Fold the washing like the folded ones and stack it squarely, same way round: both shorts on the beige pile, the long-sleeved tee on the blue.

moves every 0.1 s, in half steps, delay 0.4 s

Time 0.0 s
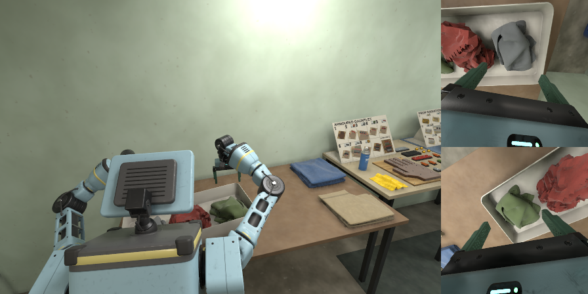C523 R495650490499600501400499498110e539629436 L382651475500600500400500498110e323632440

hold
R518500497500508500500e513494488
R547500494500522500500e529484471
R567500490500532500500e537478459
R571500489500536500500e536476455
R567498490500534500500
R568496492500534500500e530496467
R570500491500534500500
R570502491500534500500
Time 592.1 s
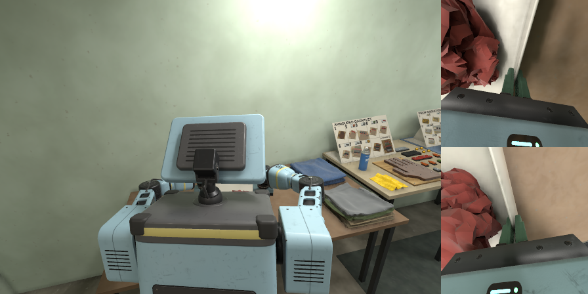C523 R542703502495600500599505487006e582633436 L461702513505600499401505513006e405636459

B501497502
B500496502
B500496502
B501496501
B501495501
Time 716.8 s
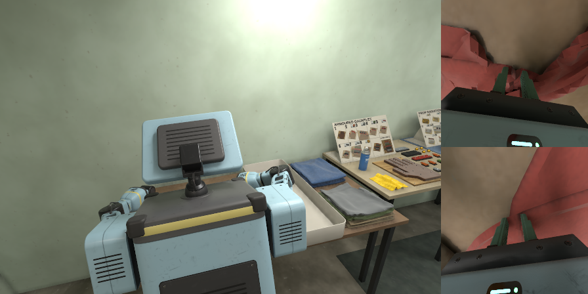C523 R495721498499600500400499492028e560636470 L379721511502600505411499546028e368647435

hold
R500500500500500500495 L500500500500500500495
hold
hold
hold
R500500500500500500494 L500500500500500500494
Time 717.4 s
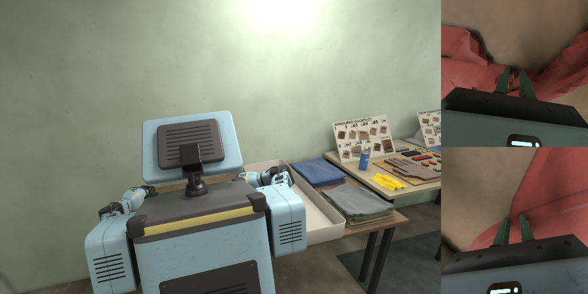C523 R495721498499600500400499492017e560636470 L379721511502600505411499546017e368647435

hold
hold
hold
R500500500500500500497 L500502500500500500497
hold
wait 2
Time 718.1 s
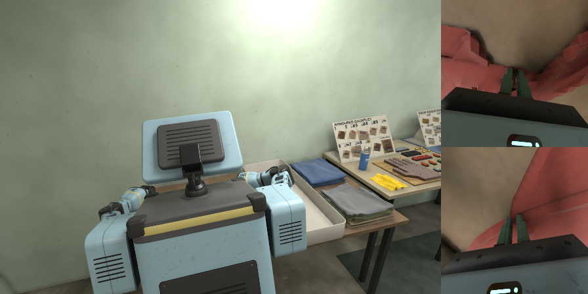C523 R495721498499600500400499492011e560636470 L379721511502600505411499546011e368647435

R500500500500500500495 L500500500500500500495
hold
hold
hold
hold
hold
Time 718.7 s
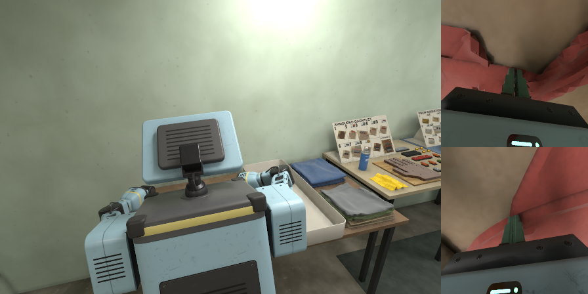C523 R495721498499600500400499492000e560636470 L379721511502600505411499546004e368647435

R500480504 L500480500
R499460509 L500458500
R498450512 L503448501
R499454509 L504452499
R498452512 L503450501
R497454510 L501452502
R500472504 L501470502
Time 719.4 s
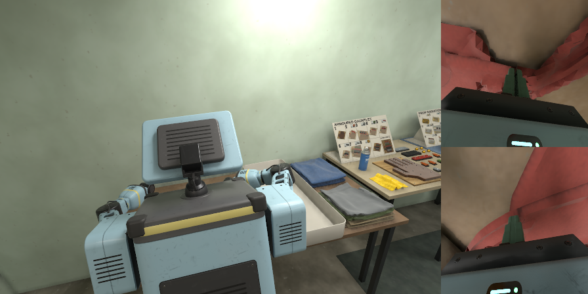C523 R495715500499600501400499492000e561633470 L379714511502600505411499546004e366644434

R501490502
L500500500
hold
hold
hold
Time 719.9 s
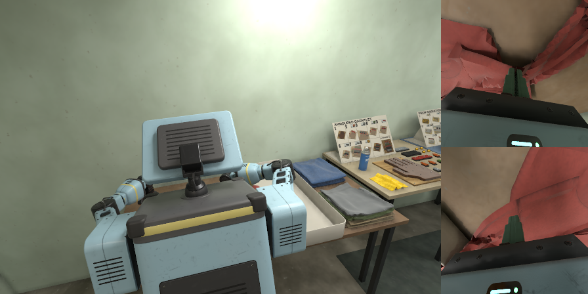C523 R494706502499600500400499492000e562629470 L380705511502600505411500546004e364640434

R511512500500488500514 L500500500
R522524500500478500528
R528530500500474500500e516506496
R528528500500472500526
R529526501500472500500
R528526500500476500500
R517532500500486500500
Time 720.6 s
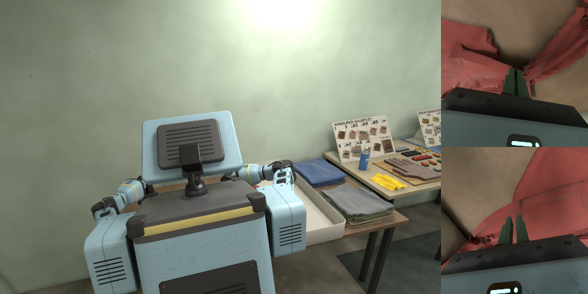C523 R497709502499600500402499482023e564630469 L380705511502600505411500546004e364640434

R506538500
R500538500
R500532500
R500518500
R500506500
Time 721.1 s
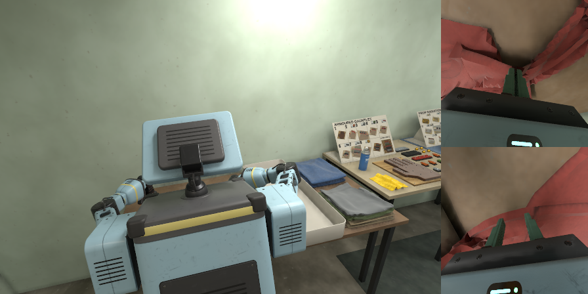C523 R503717502499600500407499463042e567634468 L380705511502600505411499546004e363640434

hold
R500502500500500500495
hold
hold
hold
